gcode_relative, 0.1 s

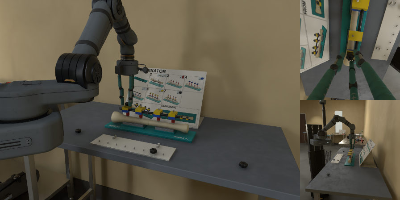R 486 322 978, 1 0 -100, 3 -100 0, 36. Base. Camera 109 -679 1273, 43 87 -26, 90 -44 2

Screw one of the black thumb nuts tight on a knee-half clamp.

G4 P0
